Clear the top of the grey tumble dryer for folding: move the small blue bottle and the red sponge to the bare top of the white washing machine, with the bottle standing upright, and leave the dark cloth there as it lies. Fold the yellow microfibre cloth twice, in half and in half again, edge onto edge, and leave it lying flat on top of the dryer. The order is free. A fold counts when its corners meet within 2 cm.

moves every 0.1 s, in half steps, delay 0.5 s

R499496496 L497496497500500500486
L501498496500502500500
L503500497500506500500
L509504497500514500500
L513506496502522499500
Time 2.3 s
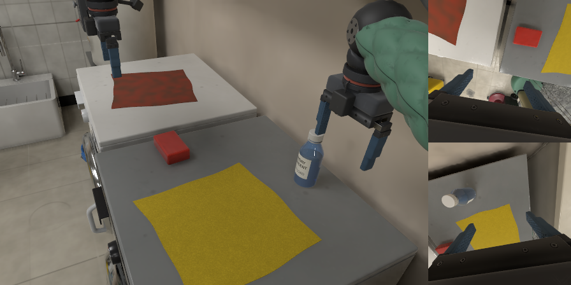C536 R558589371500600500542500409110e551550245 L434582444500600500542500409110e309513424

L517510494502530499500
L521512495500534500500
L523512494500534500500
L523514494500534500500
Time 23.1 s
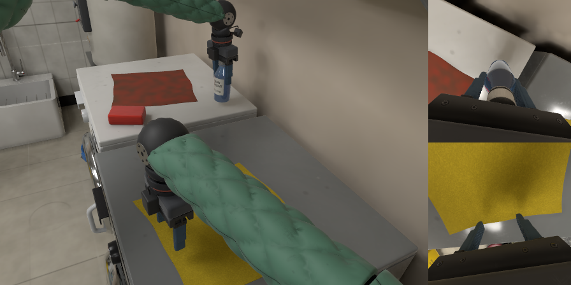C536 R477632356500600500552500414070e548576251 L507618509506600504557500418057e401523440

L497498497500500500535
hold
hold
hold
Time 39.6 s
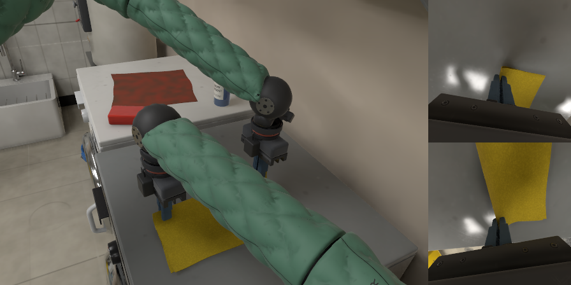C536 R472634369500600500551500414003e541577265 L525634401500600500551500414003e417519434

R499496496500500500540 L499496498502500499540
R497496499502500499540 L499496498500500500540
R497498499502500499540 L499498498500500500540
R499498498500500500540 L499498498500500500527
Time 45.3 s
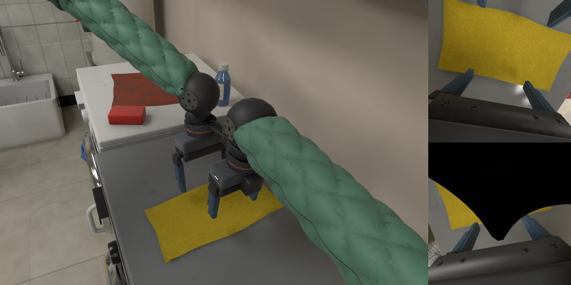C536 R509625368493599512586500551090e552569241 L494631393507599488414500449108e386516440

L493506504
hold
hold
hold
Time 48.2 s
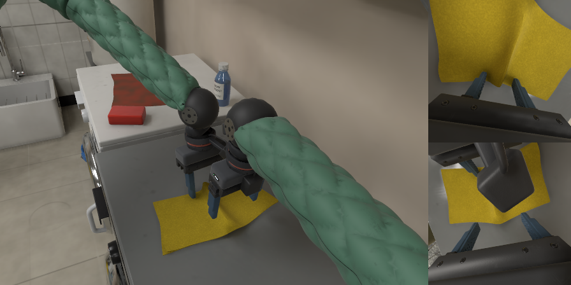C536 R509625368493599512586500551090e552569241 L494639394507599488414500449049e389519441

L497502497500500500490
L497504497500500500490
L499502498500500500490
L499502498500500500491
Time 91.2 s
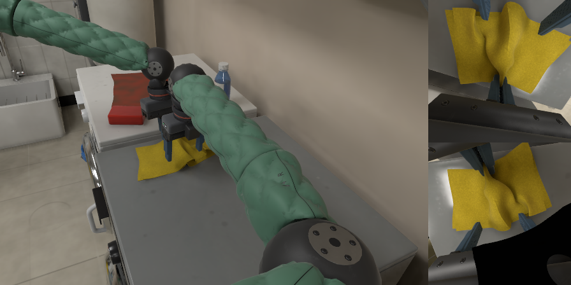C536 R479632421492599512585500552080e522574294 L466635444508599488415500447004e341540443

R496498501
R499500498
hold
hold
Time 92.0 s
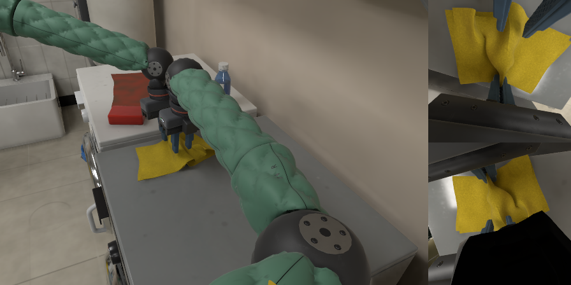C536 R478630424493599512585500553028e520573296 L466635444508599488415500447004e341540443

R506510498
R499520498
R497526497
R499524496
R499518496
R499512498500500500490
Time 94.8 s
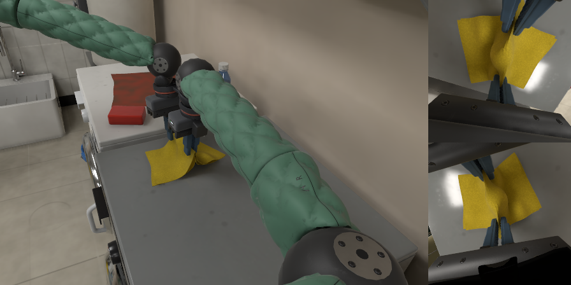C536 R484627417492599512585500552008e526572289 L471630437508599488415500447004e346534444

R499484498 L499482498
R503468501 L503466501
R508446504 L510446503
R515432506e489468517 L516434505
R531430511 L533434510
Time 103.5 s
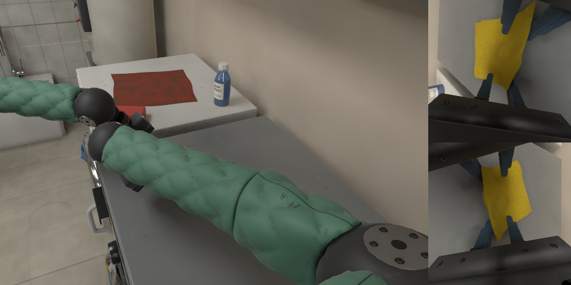C536 R471635398541580544569441542031e531563283 L461635420556580520431559458030e305591427

R480456486498500501540 L483458487501500502540e492496496
R496450493494500506540 L497450497496500508540e518474521
R509456497490500514540 L504454507492500513540e532456540
R518460498486500522540 L510460516488500521540
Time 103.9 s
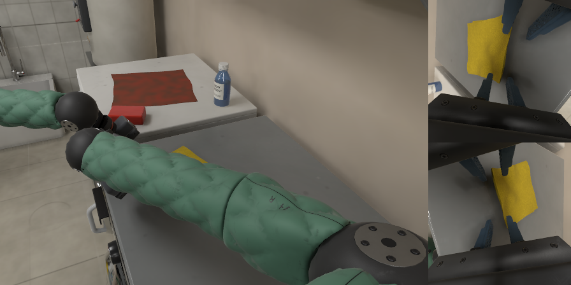C536 R461635392541580545569441542031e530563285 L451635414556580520431559458030e295602417

R521464499484500527524 L511466520484500527521
R521466499480500528500 L511466521481500530500
R522466497480502528500 L511466520481500530500
R520464497481500530500 L511462520481500530500
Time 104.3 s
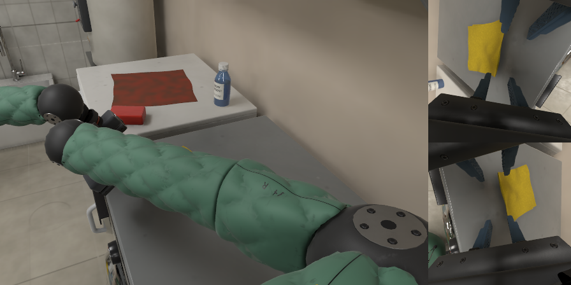C536 R458627389539582542571444544056e531559283 L448626412553583518429556457059e297597420

R520464497481500532500 L511462520479500530500
R520466497482500529500 L510464518480500528500
R518470496485500524500 L510468516485500524500
R511478496489500517500 L506476511489500517500
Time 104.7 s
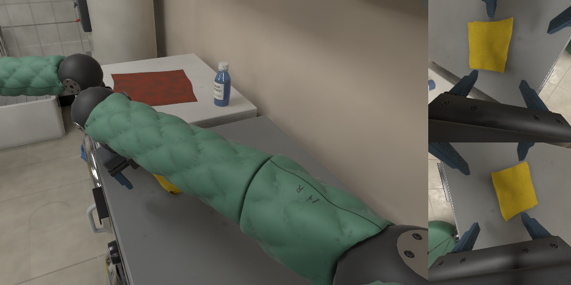C536 R463619390521593530580466550091e535560278 L451620417536593507420535451090e309580431

R506484498493500511500 L502482506493500511500
R499490498497500505500 L498490501496500506500
hold
hold
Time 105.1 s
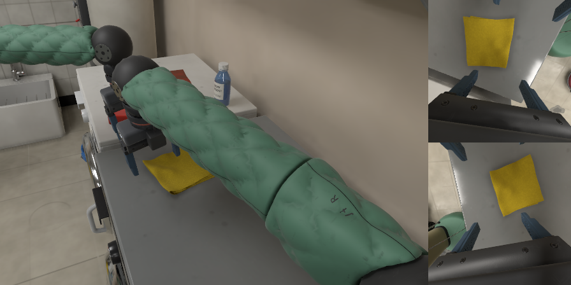C536 R468613390500599517585491553091e537565274 L453612421515599493415509448090e321562439

hold
hold
R499498498
L499498496
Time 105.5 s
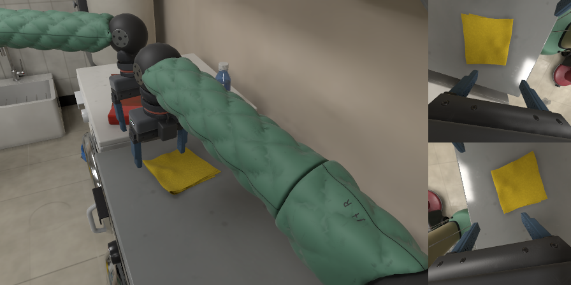C536 R469610390493599512585500553091e537566274 L454610423508599488415500447090e324558440

hold
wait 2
R508500504500498500460
R520506514497496499460
R537516530497494497460
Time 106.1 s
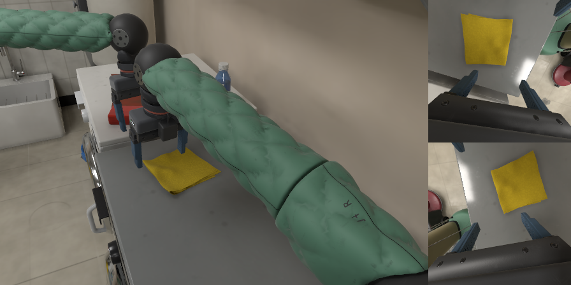C536 R469610390493599512585500553091e537566274 L454610423508599488415500447090e324558440

R553522545494492496500
R567528555494490496460e474506536
R573530560494488496460e470504542
R573532560496486493460e465504548
R573536560496486493462
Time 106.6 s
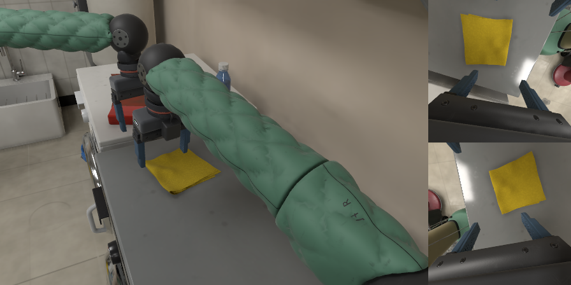C536 R472612392493599511584500554080e536566276 L454610423508599488415500447090e324558440

R566538558496488493500
R557544548496490495500
R544548538498492494500
R530546526
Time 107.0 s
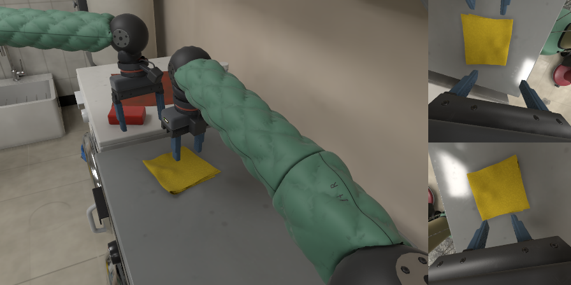C536 R487619405495600505579501561028e531566283 L454610423508599488415500447090e324558440

R515538512501498497500e474518528
R503528501e481514519
R499512498e484514516
hold
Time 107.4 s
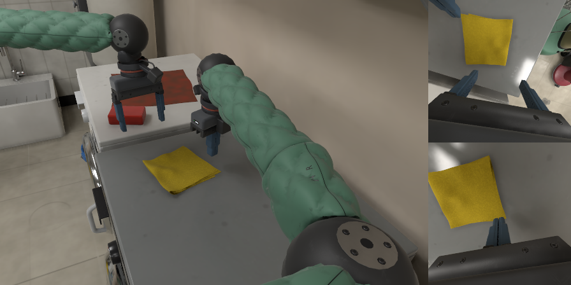C536 R501629417498600500573501568000e524570292 L454610423508599488415500447090e324558440

hold
hold
R498496488499498498540
R495496479497496499540
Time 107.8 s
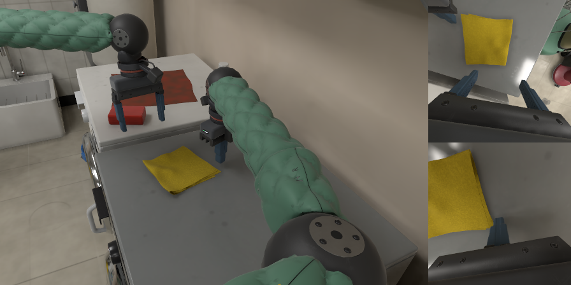C536 R504637420499600500572500569000e522572293 L454610423508599488415500447090e324558440

R494494468498494501540
R491494461497492499540
R490496459497490499530
R490500463497492499500
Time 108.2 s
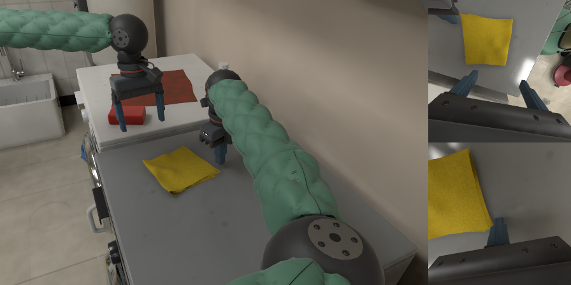C536 R504637419500600500572500569000e522572293 L454610423508599488415500447090e324558440

R492506477498496501500
R496510489500498500500
hold
hold
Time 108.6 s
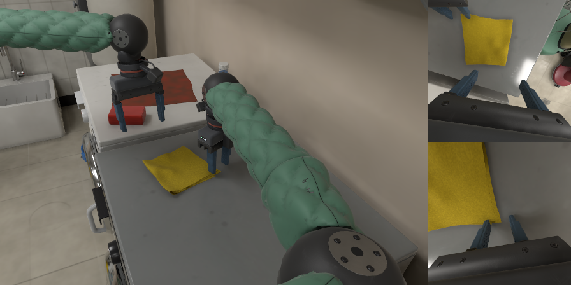C536 R502637412501600499568500574051e527572288 L454610423508599488415500447090e324558440

R499496498
hold
hold
hold
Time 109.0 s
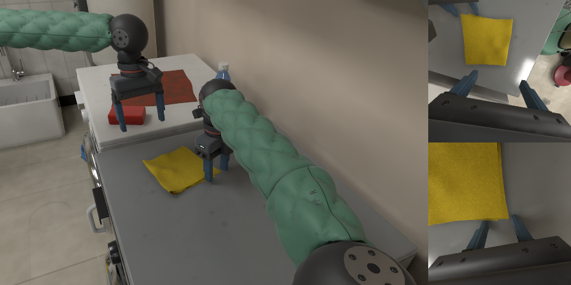C536 R501639409501600498566500575051e528573286 L454610423508599488415500447090e324558440

hold
hold
R499498498
hold
R499498496500500500490
R499498496
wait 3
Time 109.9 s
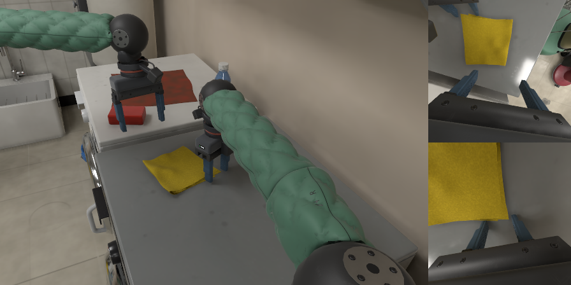C536 R501639409501600498566501575051e528574286 L454610423508599488415500447090e324558440

R499498498
R499498498500500500490
R499498496
R499498496
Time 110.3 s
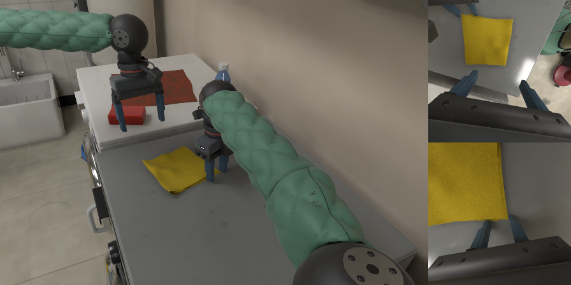C536 R501639409501600498566501575041e528574286 L454610423508599488415500447090e324558440

R499500498
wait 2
R498500494
R497498492500500500494
R497498492
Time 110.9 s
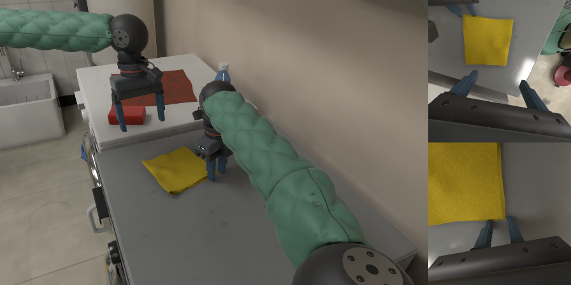C536 R501640409501600498566501575031e528574286 L454610423508599488415500447090e324558440

R497500491
R497498491
R497498492
hold
hold
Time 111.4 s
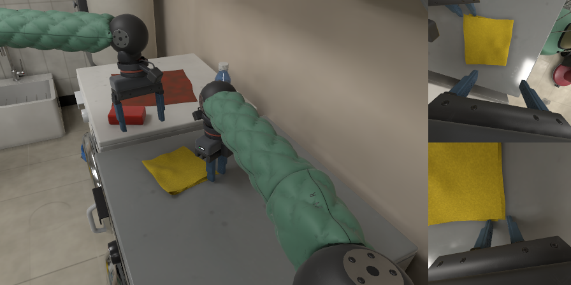C536 R501640408501600498566501575028e528574286 L454610423508599488415500447090e324558440

R499488496
R499476496
R498458494
R499444492503502501540
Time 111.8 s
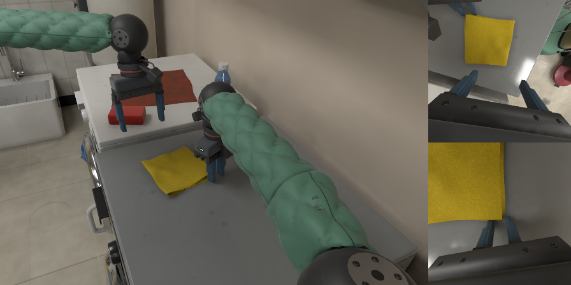C536 R501640407501600498566501575025e529574285 L454610423508599488415500447090e324558440

R501432483505506503540e509476490
R502424474506510506540e518474477
R502422470506510506540
R501430472506510506527
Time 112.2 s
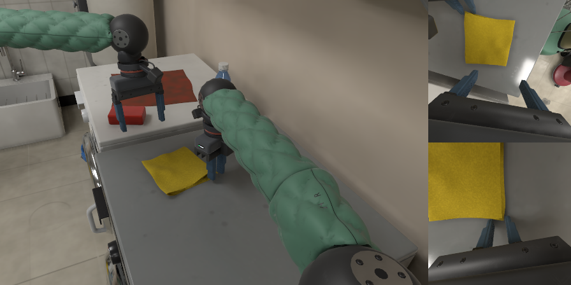C536 R501635407501600498566501575025e529572284 L454610423508599488415500447090e324558440

R501448478506508504500
R502466487503504503500
R499484492501502502500
R499492496
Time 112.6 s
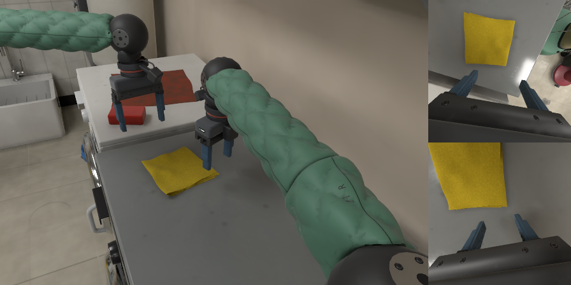C536 R501620403498600502570500571071e534566278 L454610423508599488415500447090e324557440

hold
hold
R498506501499498498460
R497520505497494499460
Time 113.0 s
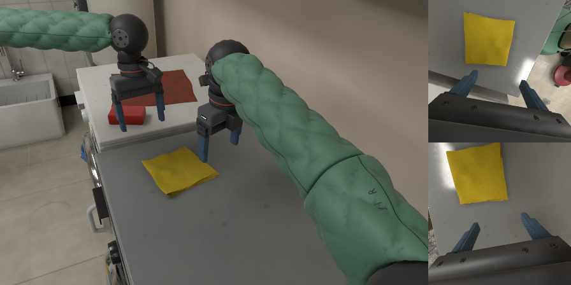C536 R502613400495600505573500568090e537564274 L454610423508599488415500447090e324557440

R496540514497488497460
R498556520494484494474
R499566523494482494500e467522545
R498566524494482494500
R499558515496486493500
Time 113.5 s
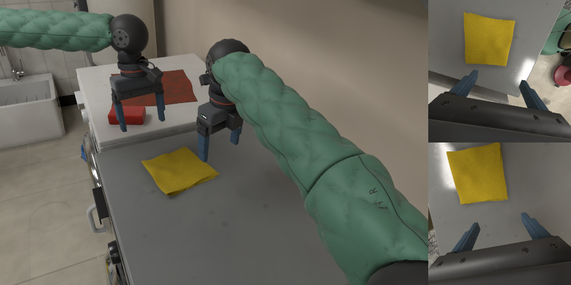C536 R502614400496600504573500569078e536565276 L454610423508599488415500447090e324557440

R496546508499492496500
R501534502499496498500
R499522498
R497512499
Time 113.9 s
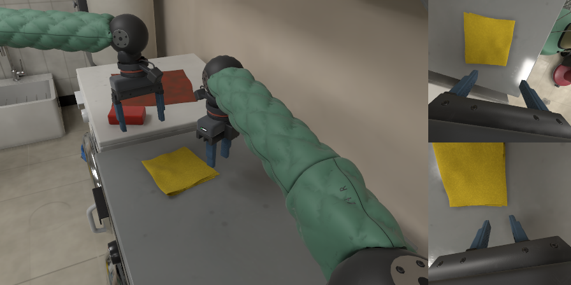C536 R502627405499600499564501577041e531569283 L454610423508599488415500447090e324558440

hold
hold
hold
hold
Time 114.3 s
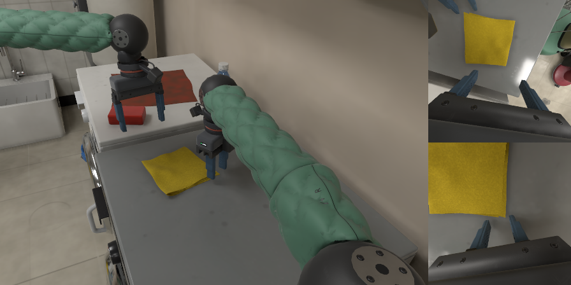C536 R502637408502600497559501581041e529573285 L454610423508599488415500447090e324558440

hold
hold
R501494496
hold
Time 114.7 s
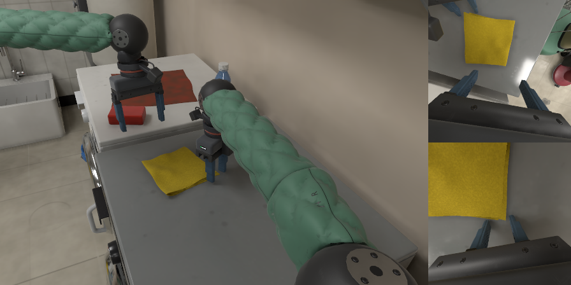C536 R501638408502600497559501581041e529573285 L454610423508599488415500447090e324558440

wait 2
R497500497
R493502498
R494504500
hold
R499500496
R499498496
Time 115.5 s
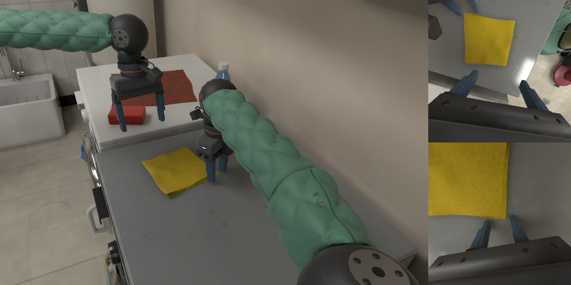C536 R502638408502600497559501581041e529573285 L454610423508599488415500447090e324558440

R499498496
R499500498
R499500498500500500489
hold
